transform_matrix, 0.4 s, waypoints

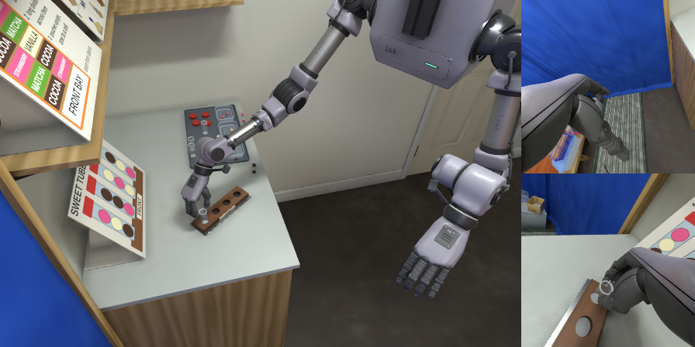R 605 -337 65, -1 18 -98, 99 13 2, 18, tips 15 29 124, 22 64 125, 5 61 126, -12 43 56, -28 40 51. L 457 313 314, 0 0 -100, -100 0 0, 96, tips 15 12 123, 26 -105 124, 5 -106 125, -16 -106 122, -40 -102 103. Base. Camera 1023 394 1040, -50 -52 -70, -72 69 0
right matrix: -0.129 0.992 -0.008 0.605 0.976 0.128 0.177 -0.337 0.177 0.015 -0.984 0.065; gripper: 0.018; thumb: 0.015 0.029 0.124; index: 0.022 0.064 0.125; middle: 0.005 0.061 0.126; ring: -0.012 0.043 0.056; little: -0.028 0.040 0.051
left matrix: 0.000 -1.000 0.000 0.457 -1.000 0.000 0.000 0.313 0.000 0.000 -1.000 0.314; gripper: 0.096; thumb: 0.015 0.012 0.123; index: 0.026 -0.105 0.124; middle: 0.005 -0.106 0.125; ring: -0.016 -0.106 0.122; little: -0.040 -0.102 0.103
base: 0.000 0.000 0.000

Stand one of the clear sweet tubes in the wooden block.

right matrix: -0.129 0.992 -0.009 0.604 0.976 0.129 0.177 -0.337 0.177 0.014 -0.984 0.063; gripper: 0.019; thumb: 0.015 0.028 0.124; index: 0.022 0.065 0.125; middle: 0.005 0.062 0.126
